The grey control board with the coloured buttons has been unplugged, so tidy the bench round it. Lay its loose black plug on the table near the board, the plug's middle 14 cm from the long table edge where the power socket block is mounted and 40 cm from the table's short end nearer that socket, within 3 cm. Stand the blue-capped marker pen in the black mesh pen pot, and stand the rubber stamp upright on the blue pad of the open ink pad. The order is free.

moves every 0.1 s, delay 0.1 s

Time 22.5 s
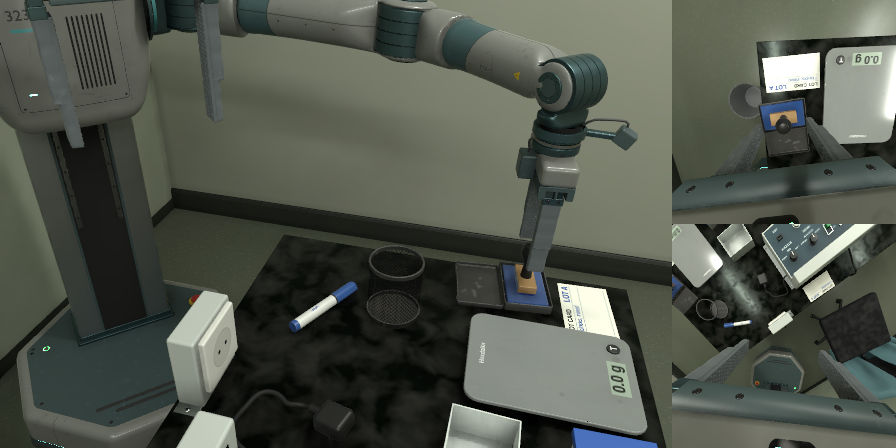C533 R451559382500600500414500450128e372523384 L575627429500600500485500401080e527560500

L499470501
L499477501
L499483501
L498490501
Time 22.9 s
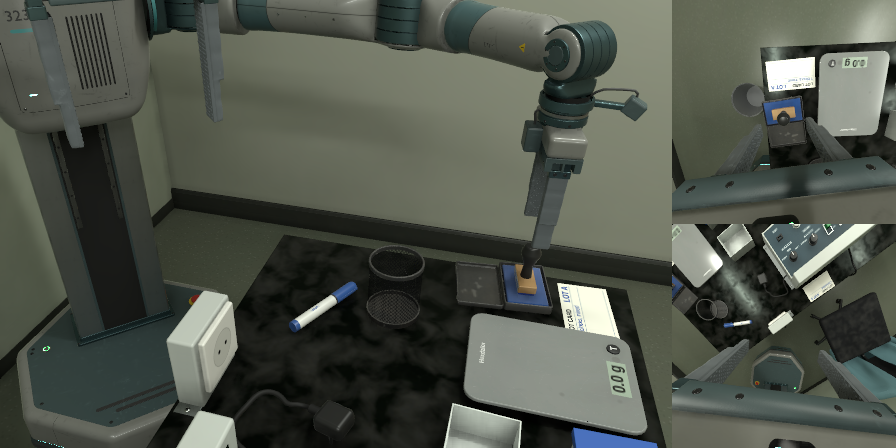C533 R451559382500600500414500450128e372523384 L575618429500600500485500401080e527555500

hold
hold
hold
L492495501500498500497
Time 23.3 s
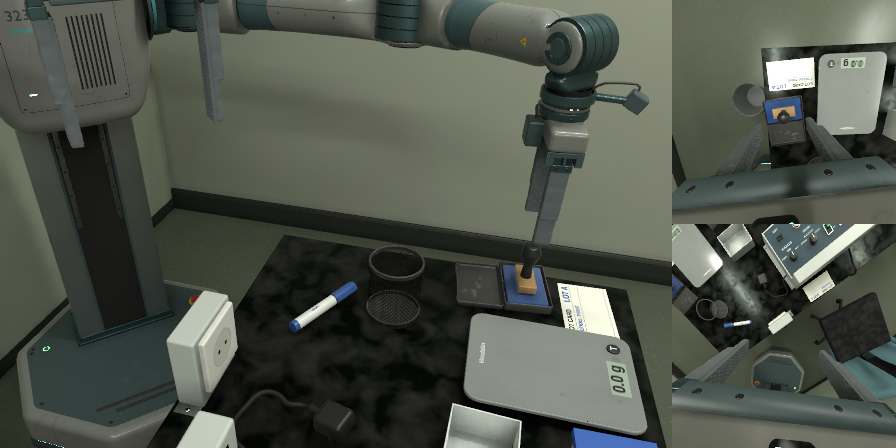C533 R451559382500600500414500450128e372523384 L575616429500600500485500401080e527554500

L485492502500496500500
L476489503499493500500
L468487505499490501495
L458486505498487503500
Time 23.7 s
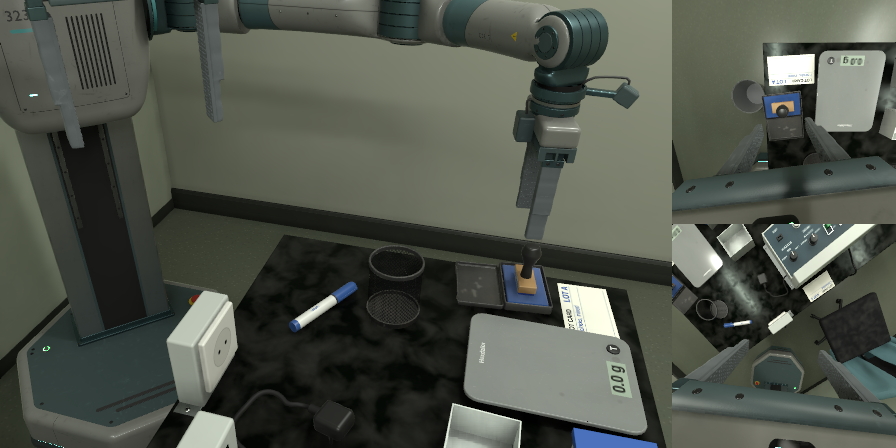C533 R451559382500600500414500450128e372523384 L570614429500600500490500401072e528553503

L451485505498483505495
L448487505497481506500
L447489507497480507495
L448491508497480507500
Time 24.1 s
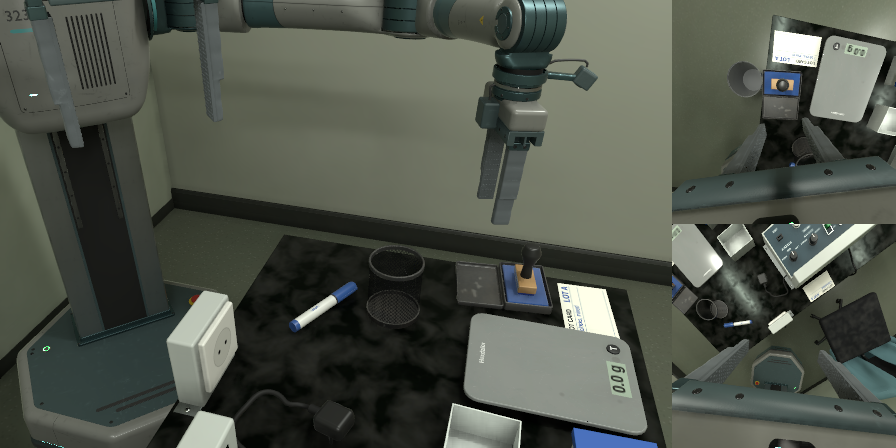C533 R451559382500600500414500450128e372523384 L555610431496600497509497400062e530553512

L450492509496480508495
L451494508496480509500
L452497508495480509495
L452499506495480509500
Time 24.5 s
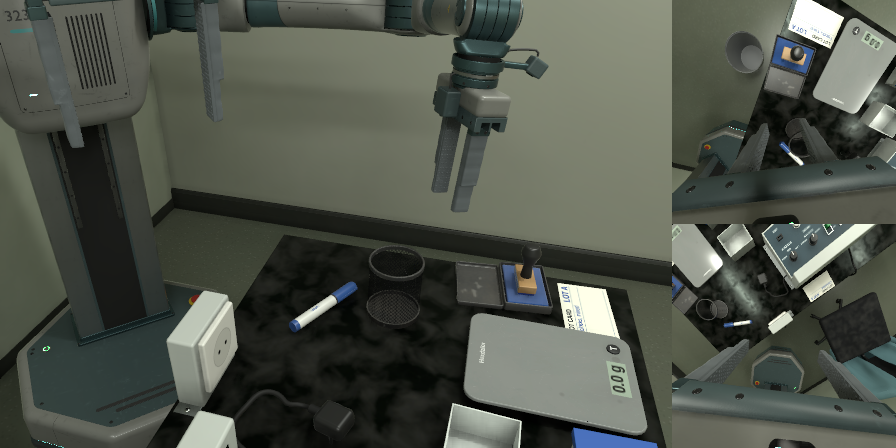C533 R451559382500600500414500450128e372523384 L540608433490599490531494405052e532555522

L452501505495480509495
L453503503496481509500
L454505502496481509495e501504519
L453511501495481509500
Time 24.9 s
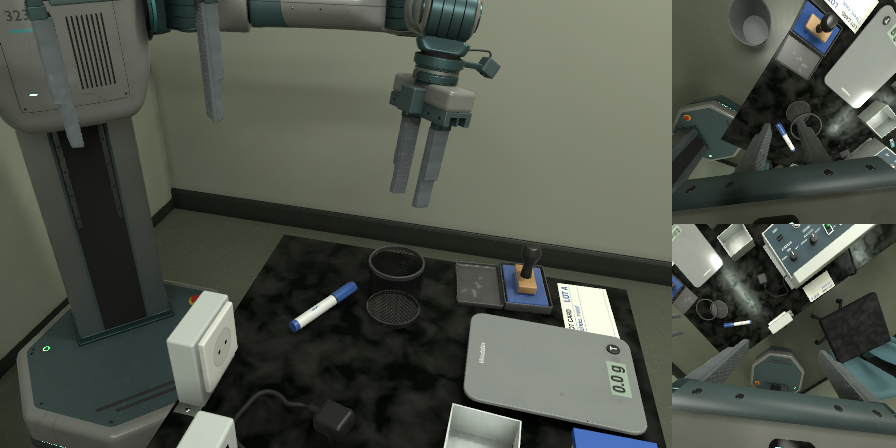C533 R451559382500600500414500450128e372523384 L524609435484597482552493415042e532557530

L454516500495481508495
L459520497496484507500
L467523494497488506495
L477523493498493504500
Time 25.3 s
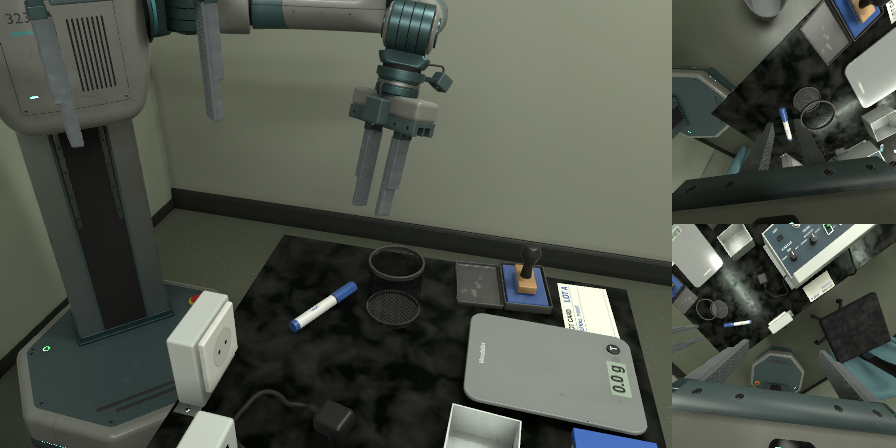C533 R451559382500600500414500450128e372524384 L510615434481595474569494428032e532559536

L486520494
L493512496
L496505498
hold
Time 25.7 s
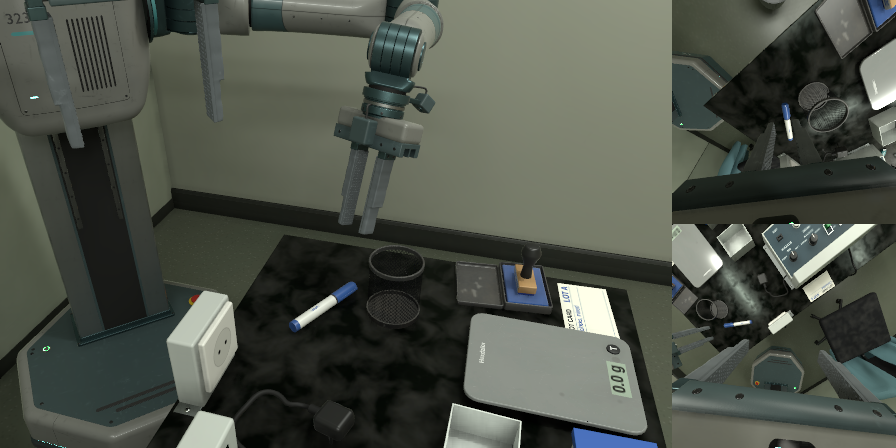C533 R451559382500600500414500450128e372524384 L506621432480594472572495431032e532562535

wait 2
L498501500
L497504499
L496508497
L495512495
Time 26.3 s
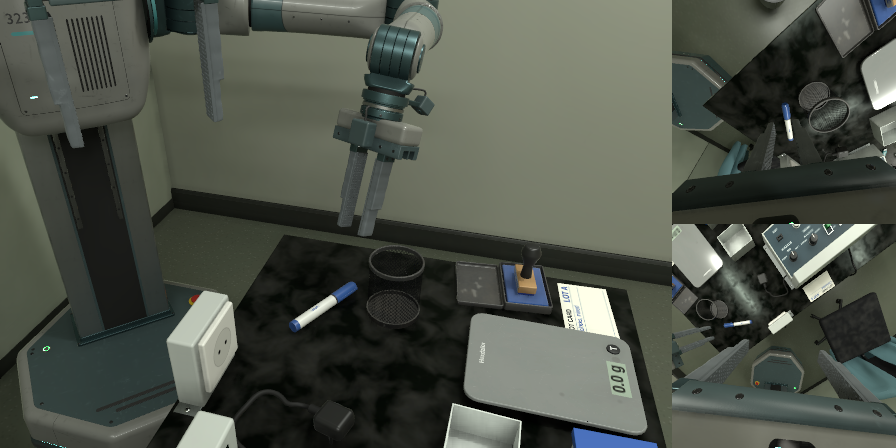C533 R451559382500600500414500450128e372524384 L506622432480594471572495431032e532563535

L495516493
L496519492
L496522492
L495524491
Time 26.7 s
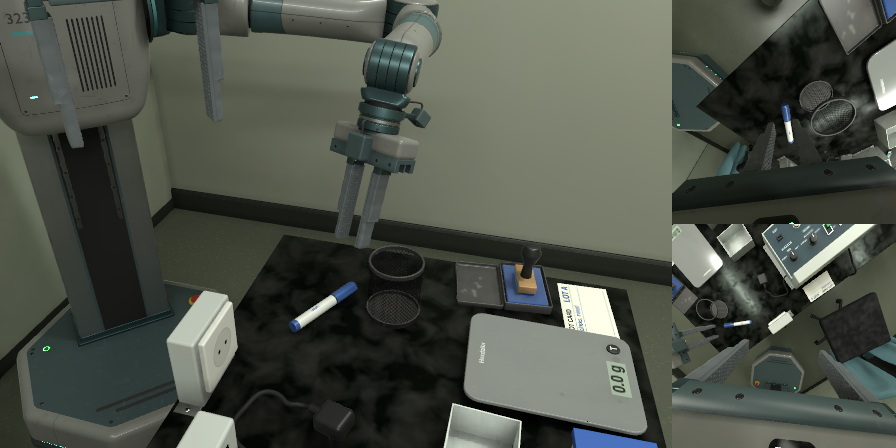C533 R451559382500600500414500450128e372524384 L505627430480594472572495431032e532565533

L493526491
L493527490
L493526490
L494525491
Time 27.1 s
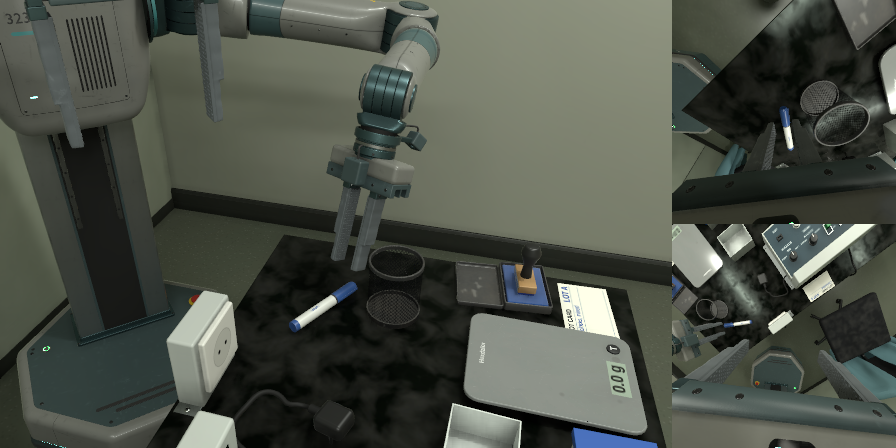C533 R451559382500600500414500450128e372524384 L503635427480594472572495431032e531569529

L495522492
L494519493
L495515495
L496510496
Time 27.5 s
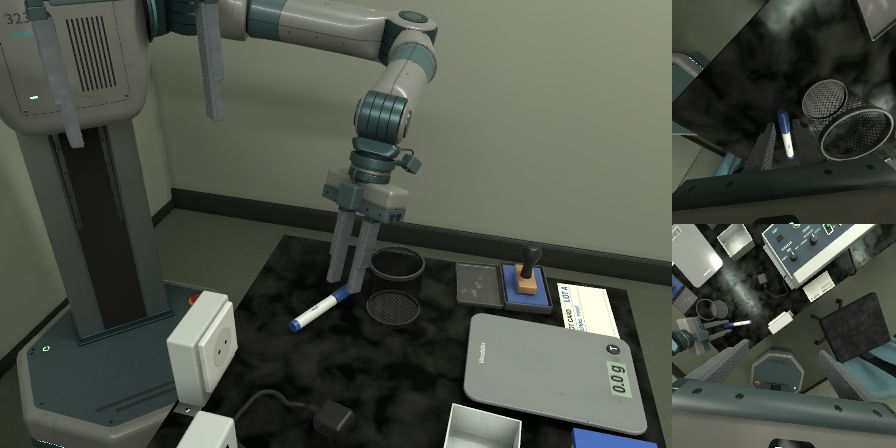C533 R451559382500600500414500450128e372524384 L501644423480594472572495431032e530573525

L497506498
hold
hold
L499499500500500500495
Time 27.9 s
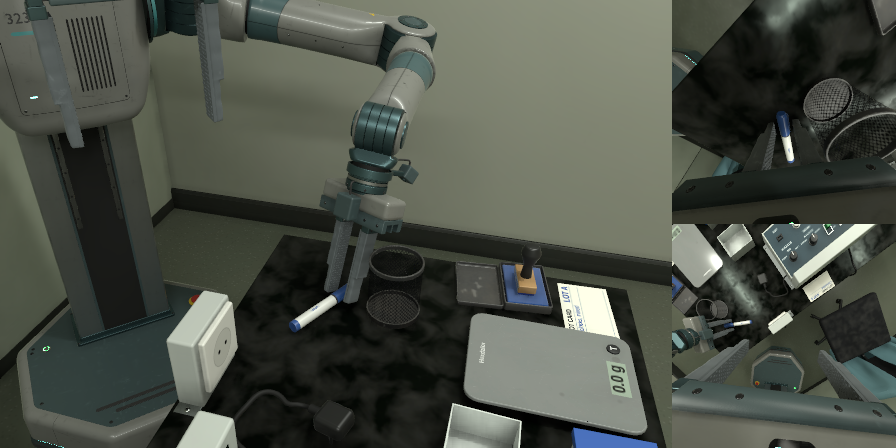C533 R451559382500600500414500450128e372524384 L501647422480594472572495431032e530574525

hold
L499499500500500500493
hold
L499498501500500500493
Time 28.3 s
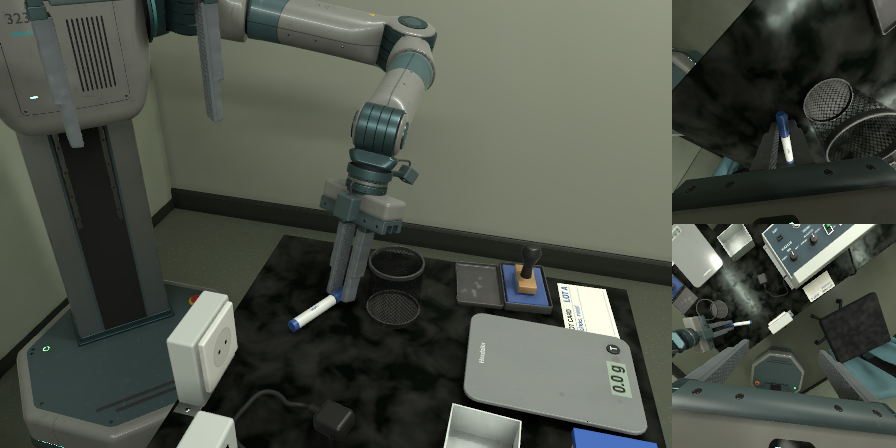C533 R451559382500600500414500450128e372524384 L501647422480594472572495431020e530574525

hold
hold
hold
L499499500
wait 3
L498493501
L497485502500500499500
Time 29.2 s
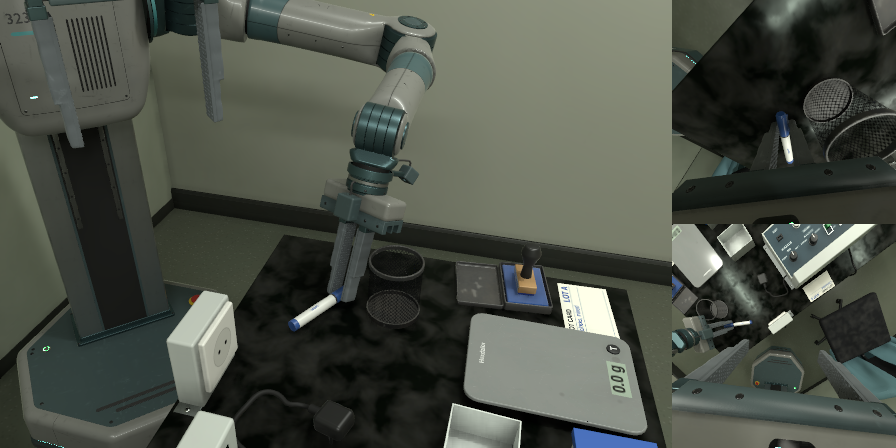C533 R451559382500600500414500450128e372524384 L501647422479594472572495431019e530574525

L497475503e502487499
L498467504501502498500
L498457505502504497500
L497448506504507494500
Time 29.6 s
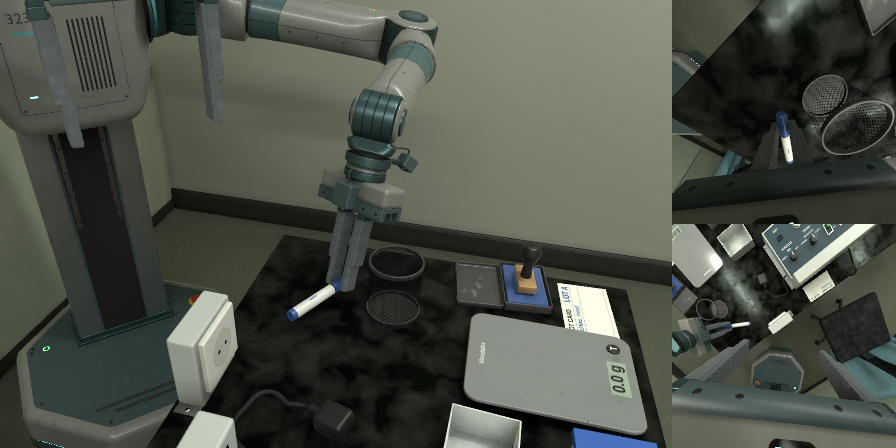C533 R451559382500600500414500450128e372524384 L500641423481594472572494431019e531571525

L499444506505511491500
L500446507507514489500
L503453506508516488500
L504461505508517487500
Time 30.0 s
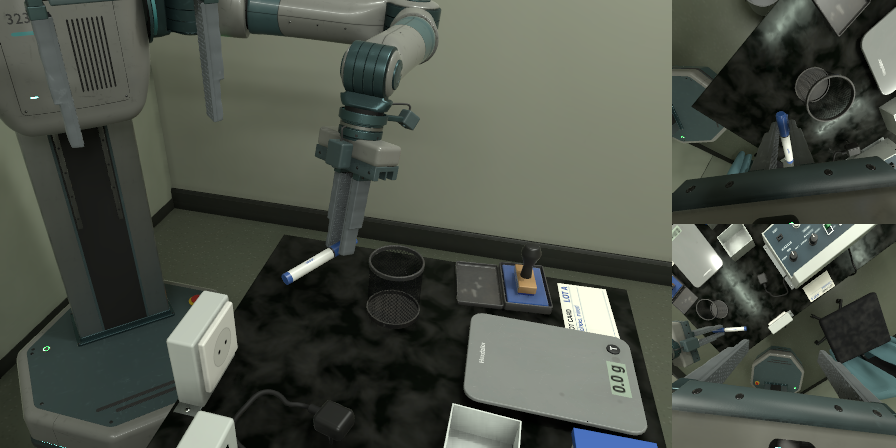C533 R451559382500600500414500450128e372524384 L500624425486596478564492423019e531563522

L505468504508517487500
L506473502508517486500
L507477502508516486500
L507479502508516486500
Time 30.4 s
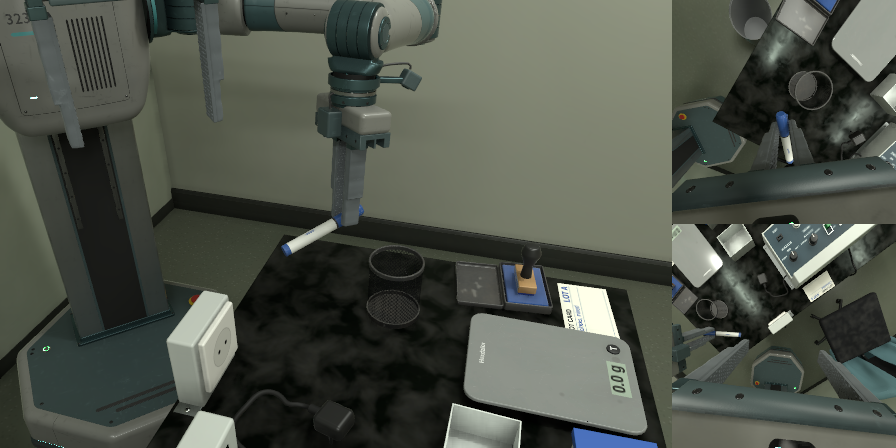C533 R451559382500600500414500450128e372524384 L502612426497599488546491412019e530556514

L507480501507517486500
L508480501506517485500e495482483
L509481499505517485500
L510482498504517485500
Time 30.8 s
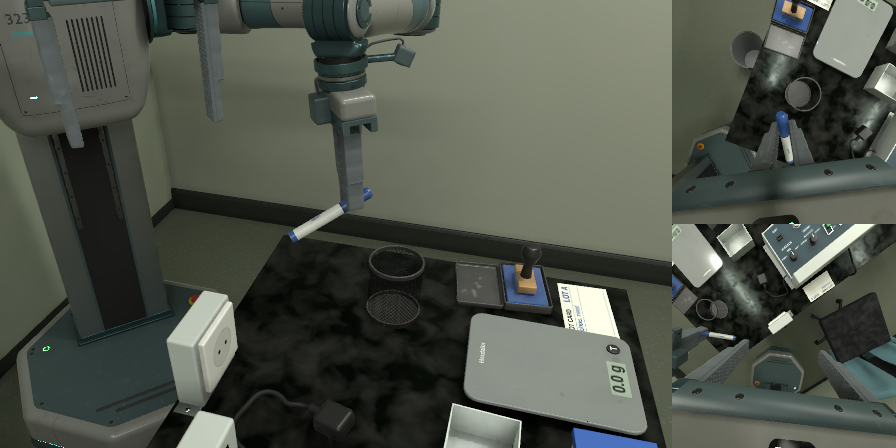C533 R451559382500600500414500450128e372524384 L506605427513599496525493403019e528548506

L510483497503517485500
L510483496502517485500e496481493
L510484495501517485500e496479495
L510484494500517485500e497478499
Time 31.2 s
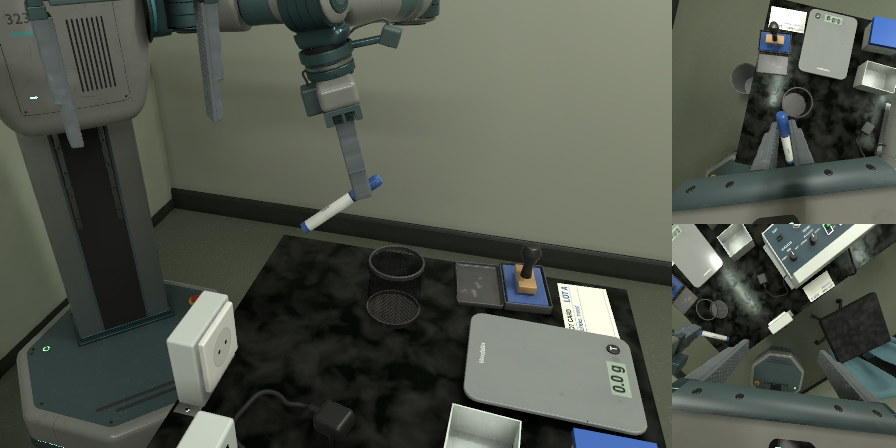C533 R451559382500600500414500450128e372524384 L509600426527596496507494400019e527545504

L510486493499517485500e498488499
L511487491498517485500e499492501
L512489490497517485500
L514489489497517485500
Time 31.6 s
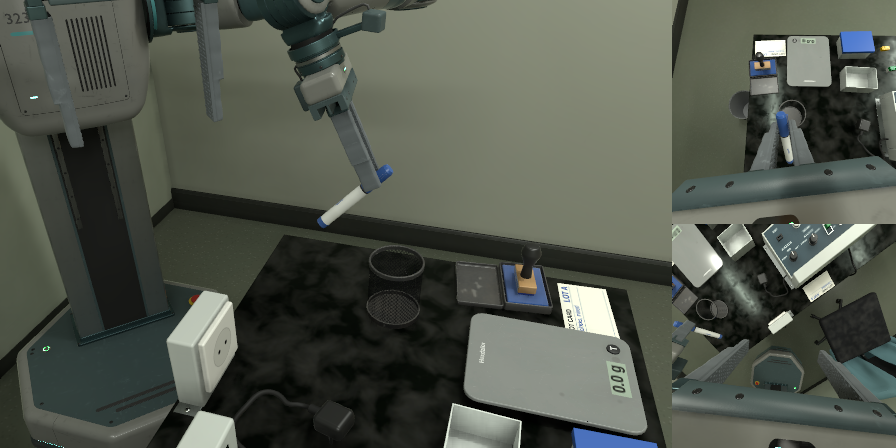C533 R451559382500600500414500450128e373524384 L513596423543589488484494401019e527539504

L514490489496516485500
L514491488496516486500
L514492488496517486500
L514493488496517486500
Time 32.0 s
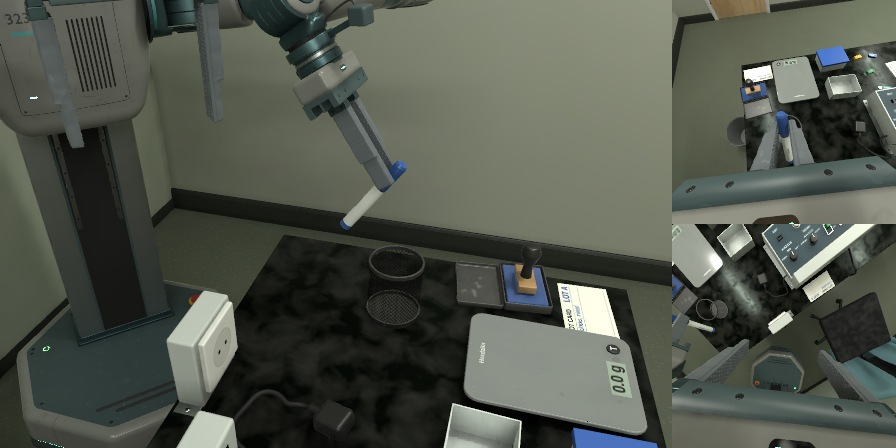C533 R451559382500600500414500450128e373524384 L518593419553582477467494406019e527539507

L514494487495517486500
L514496486495517486500
L513499487496515487500
L511501488496513489500
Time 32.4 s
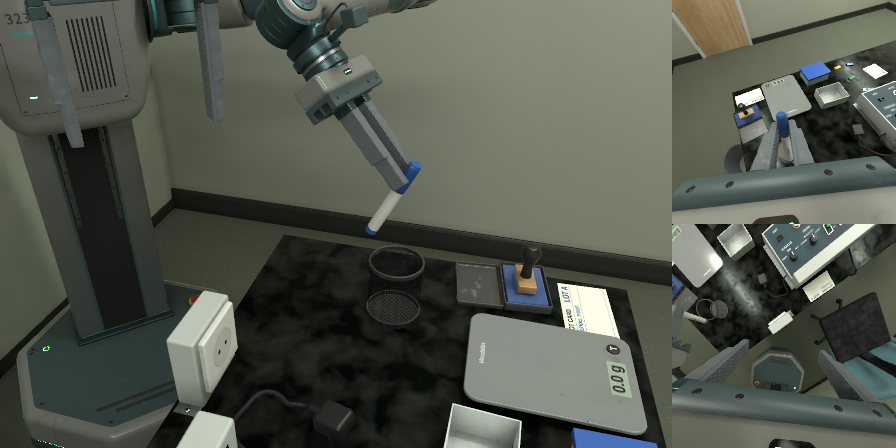C533 R451559382500600500414500450128e373524384 L523591415559571462449497414019e529540512

L509502489496510492500
L507503490497508494500
L504502494498505496500
hold
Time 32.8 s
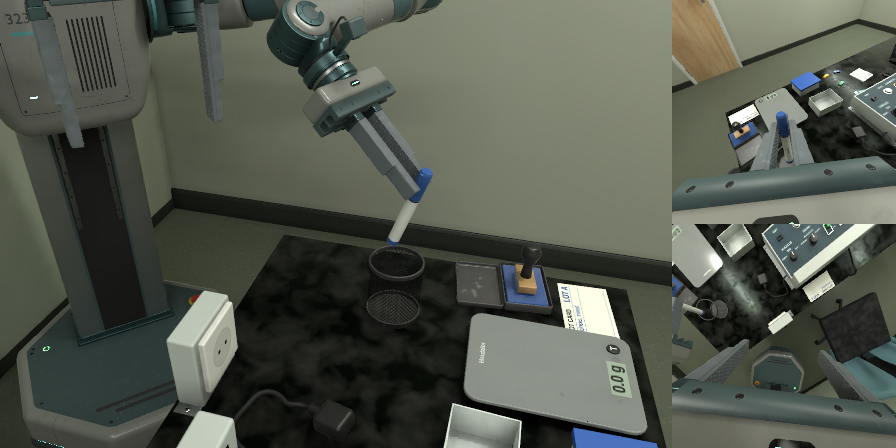C533 R451559382500600500414500450128e372524384 L527592411561563452438500422019e530543516

hold
hold
L498502500
L498506501
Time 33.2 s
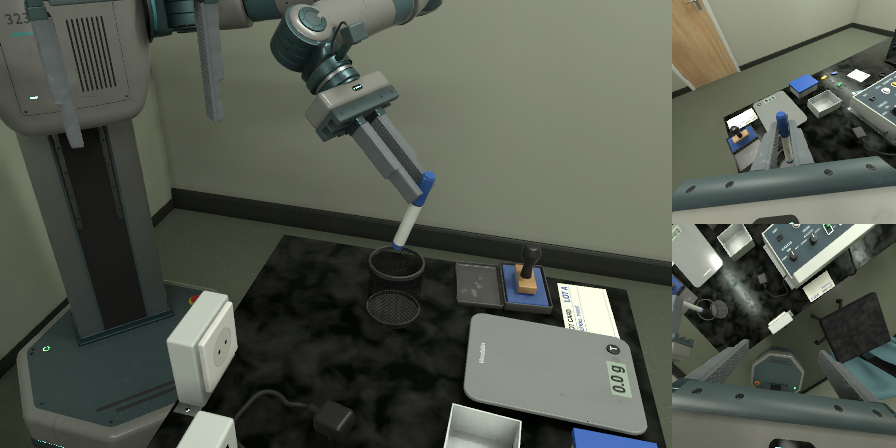C533 R451559382500600500414500450128e372524384 L528593410561562450436500423019e530544516

L498512502
L497516504
L495522505
L494527505
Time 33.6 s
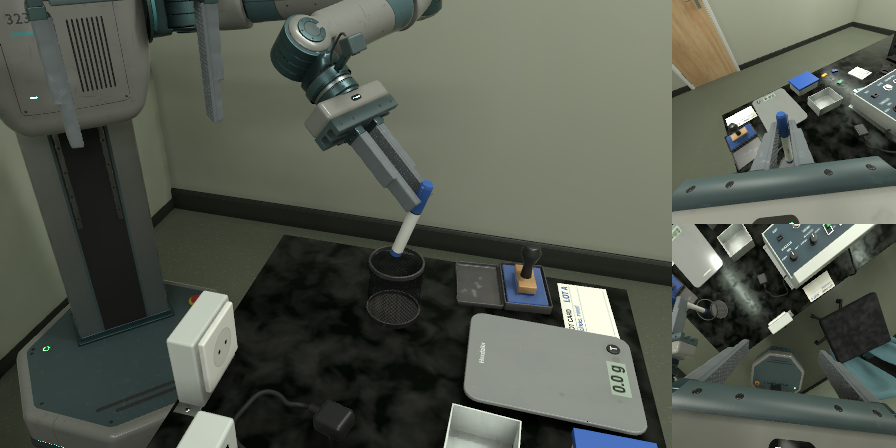C533 R451559382500600500414500450128e372524384 L527598411561562450436500423019e530547516

L494530505
L494531504e500515496
L493531503e500515495
L493531503e500515495
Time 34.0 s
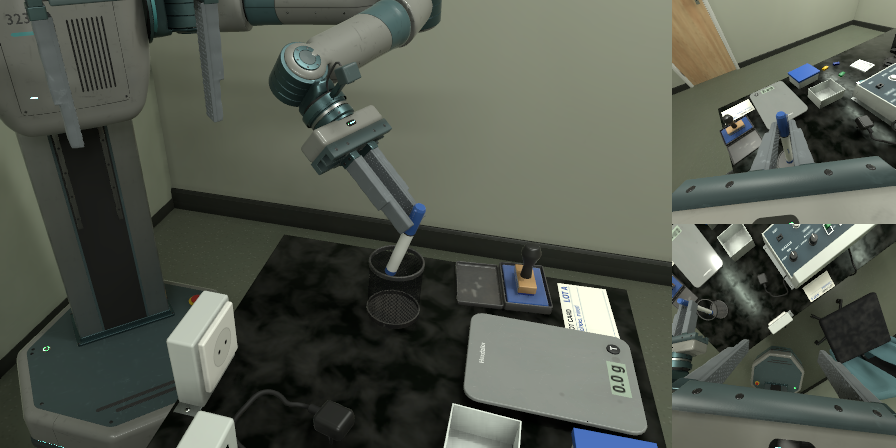C533 R451559382500600500414500450128e372524384 L526607412561562450436500423019e531551516

L494527503e500514495
L495524503e499512495
L496518503
L497513502
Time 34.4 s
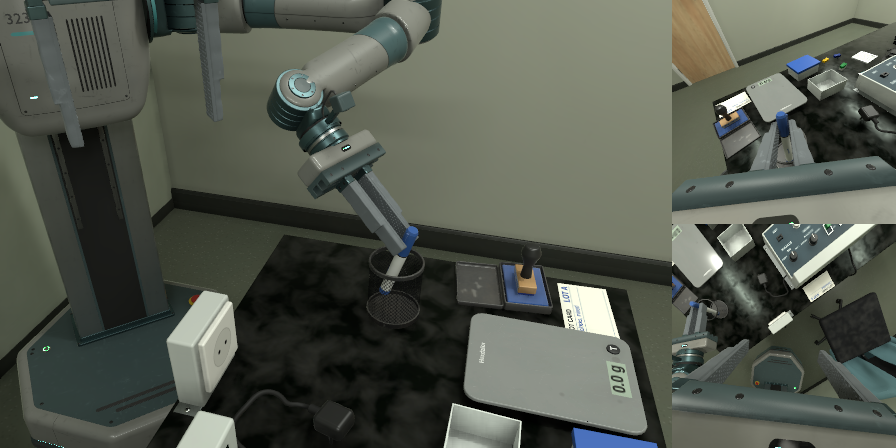C533 R451559382500600500414500450128e372524384 L524617413561562450436500423019e530556514

L498507501
hold
L499500501
hold
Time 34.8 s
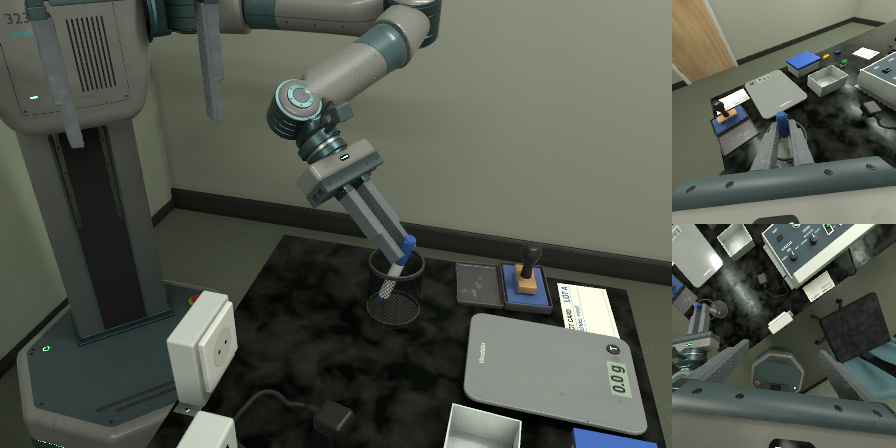C533 R451559382500600500414500450128e372524384 L524620413561562450436500423019e530557514

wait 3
L498499500
L498500500
hold
L499501500
hold
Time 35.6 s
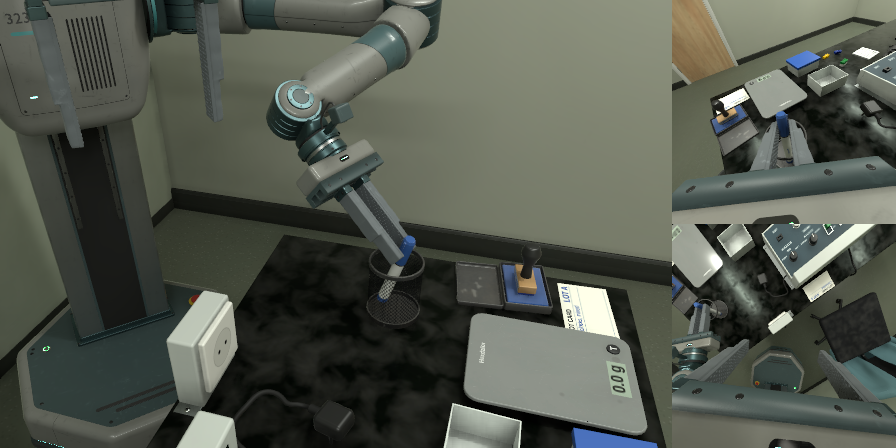C533 R451559382500600500414500450128e372524384 L524620413561562450436500423019e530557514

hold
L499500500
L500501501
L499502501
hold
